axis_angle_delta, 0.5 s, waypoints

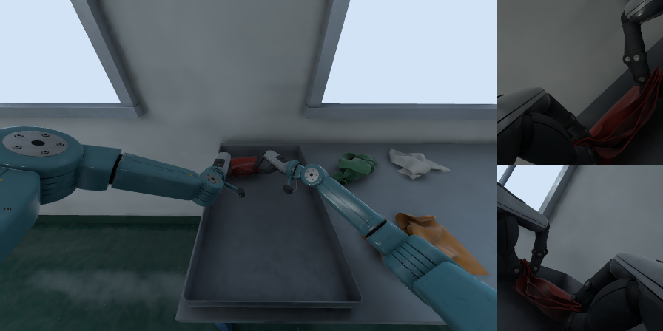R 684 -31 42, 31 60 -73, 67 40 62, 1, tips 16 35 125, 22 51 126, 5 51 125. L 679 80 43, 56 -3 -83, -83 4 -56, 0, tips 16 -36 126, 22 -51 126, 7 -51 126. Base. Head 0 40. Camera 200 0 464, 77 0 -64, 0 -100 0

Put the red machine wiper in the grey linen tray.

right position: -2.3 -0.1 -1.1; rotation: 0.19 -0.70 -0.69 4.8; gripper: 0.0; thumb: 0.3 3.3 -1.5; index: -0.4 -2.1 -1.0; middle: 0.0 -0.9 -0.5
left position: -2.7 0.2 -1.3; rotation: 0.00 -0.88 -0.48 2.2; gripper: 0.0; thumb: 0.3 -3.4 -1.6; index: -0.4 2.1 -1.1; middle: -0.2 1.1 -0.6
